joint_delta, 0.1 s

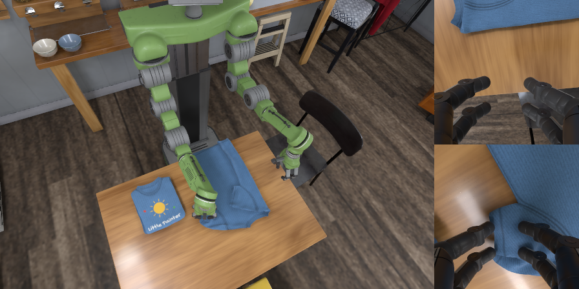R joints 0 15 45 42 45 -128 -18, 596 -197 24, 0 0 -100, 44 90 0, 28, tips 18 -22 147, 18 22 146, -18 22 146, -18 -22 147. L joints 0 11 82 18 49 -133 38, 605 202 170, 10 0 -99, -98 18 -10, 40, tips 18 28 147, 18 -28 146, -18 -28 146, -18 28 146. Torso joints 638. Base. Camera 863 -344 1205, -43 27 -86, 44 90 6

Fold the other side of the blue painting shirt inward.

R500500496501497505497501t500500500i500501501m500500500r500500499 L500500500500500500500501t500500500i500500500m500500500r500500500 B500500500
